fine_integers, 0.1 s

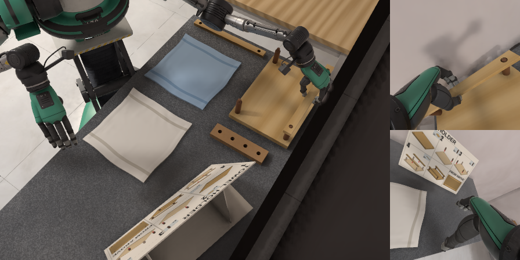R 456 -198 213, 0 0 -100, 100 0 0, 96, tips 15 -12 123, 21 106 124, 4 106 125, -13 107 122, -28 104 102. L 635 553 100, 1 3 -100, -88 -47 -3, 24, tips 15 -28 124, 24 -67 125, 6 -67 124, -10 -43 56, -22 -42 51. Base. Camera 1093 -113 1077, -46 23 -86, 46 89 0
45580,-19833,21264,-22221,-22196,9,9600,1495,-1195,12309,2111,10564,12424,395,10617,12531,-1255,10667,12163,-2815,10435,10223,63489,55332,10031,-26658,16022,44,2361,1467,-2833,12392,2355,-6696,12480,582,-6691,12405,-1028,-4264,5618,-2194,-4216,5073,0,0,0

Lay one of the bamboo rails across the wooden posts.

45581,-19847,21262,-22220,-22196,2,9600,1493,-1193,12310,2113,10562,12425,394,10616,12531,-1256,10666,12164,-2816,10434,10224,63514,55336,9788,-26651,16019,32,872,1500,-3919,12100,2303,-6250,12337,564,-6113,12180,-1064,-4213,5603,-2154,-4216,5060,-5,-7,-1
